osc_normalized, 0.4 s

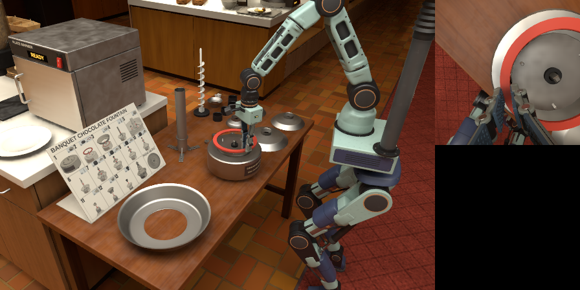R 418 157 155, -1 0 -100, 77 -64 -1, 13. Base. Camera 151 1313 923, 27 -80 -54, -95 -33 1

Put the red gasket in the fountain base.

[-0.002, 0.001, -0.106, -0.008, -0.014, -0.014, 0.90, 0.000, 0.000, 0.000]
